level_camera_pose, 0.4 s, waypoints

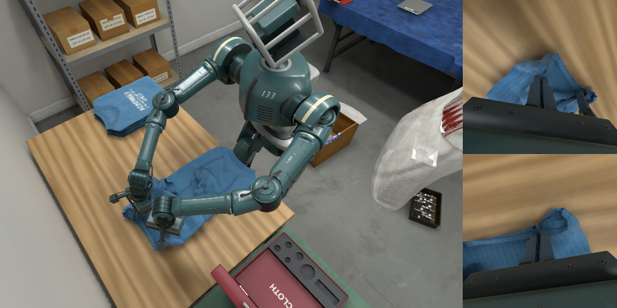R -363 1041 492, -24 95 -20, -65 0 76, 4. L -225 978 394, -13 99 4, -97 -14 22, 2. Base. Camera 1871, 0 80 60, 100 0 0
R409760373476595480435500576004 L444745349487599504403486522002 B500500500

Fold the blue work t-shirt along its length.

R409759373476595480435500576006 L444745348486599504404485522000
